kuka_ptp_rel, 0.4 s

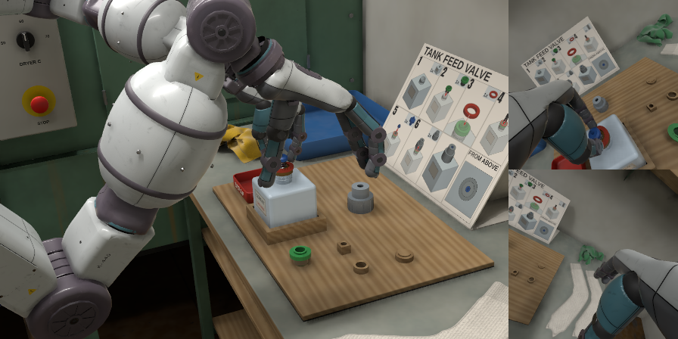R joints 38 -23 -10 128 -27 -111 -7, 601 -33 324, 1 0 -100, 100 0 1, 119, tips 21 -13 152, 30 130 154, 6 130 155. L joints 75 73 -78 118 38 -60 68, 630 365 169, -1 -1 -100, -99 -16 1, 8, tips 21 -37 153, 24 -76 154, 8 -54 83. Torso joints 521. Base. Camera 388 -864 732, 13 89 -43, 98 -18 -7

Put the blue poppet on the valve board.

R: PTP_REL {A1 0.13, A2 0.00, A3 0.09, A4 -0.14, A5 0.04, A6 0.02, A7 0.00}
L: PTP_REL {A1 4.92, A2 -1.98, A3 -0.17, A4 0.81, A5 3.47, A6 -4.55, A7 -0.70}
L: GRIP(0.0)
L: SET_middle({middle_x 0.1, middle_y -0.1, middle_z -3.2})
